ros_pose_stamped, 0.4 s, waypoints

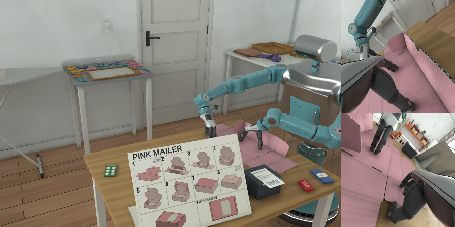R 712 -153 -1, 4 11 -99, 29 95 12, 28, tips 16 17 107, 16 76 107, 6 43 74. L 581 14 15, 1 -2 -100, -22 97 -2, 96, tips 16 10 122, 21 -105 125, 4 -106 125. Base. Camera 1658 997 801, -47 -78 -41, -86 51 1
right_pose: {position: {x: 0.7119, y: -0.1528, z: -0.0006}, orientation: {x: 0.148, y: 0.987, z: 0.057, w: 0.011}}
right_gripper: {position: 0.0279}
right_thumb: {thumb_x: 0.0156, thumb_y: 0.0168, thumb_z: 0.1066}
right_index: {index_x: 0.0163, index_y: 0.0763, index_z: 0.1073}
right_middle: {middle_x: 0.0058, middle_y: 0.0432, middle_z: 0.0742}
left_pose: {position: {x: 0.5813, y: 0.0138, z: 0.0152}, orientation: {x: -0.113, y: 0.994, z: -0.011, w: 0.005}}
left_gripper: {position: 0.0960}
left_thumb: {thumb_x: 0.0157, thumb_y: 0.0097, thumb_z: 0.1224}
left_index: {index_x: 0.0209, index_y: -0.1047, index_z: 0.1246}
left_middle: {middle_x: 0.0042, middle_y: -0.1065, middle_z: 0.1249}
base: {forward: 0.0000, left: 0.0000, turn_left: 0.000}

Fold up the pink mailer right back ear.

right_pose: {position: {x: 0.7121, y: -0.1488, z: 0.0039}, orientation: {x: 0.148, y: 0.984, z: 0.097, w: 0.014}}
right_gripper: {position: 0.0254}
right_thumb: {thumb_x: 0.0184, thumb_y: 0.0195, thumb_z: 0.1057}
right_index: {index_x: 0.0160, index_y: 0.0756, index_z: 0.1074}
right_middle: {middle_x: 0.0058, middle_y: 0.0432, middle_z: 0.0743}
left_pose: {position: {x: 0.5807, y: 0.0144, z: 0.0060}, orientation: {x: -0.112, y: 0.994, z: -0.001, w: 0.000}}
left_thumb: {thumb_x: 0.0155, thumb_y: 0.0079, thumb_z: 0.1233}
left_index: {index_x: 0.0209, index_y: -0.1063, index_z: 0.1243}
left_middle: {middle_x: 0.0036, middle_y: -0.1072, middle_z: 0.1257}
base: {forward: 0.0001, left: 0.0000, turn_left: 0.000}
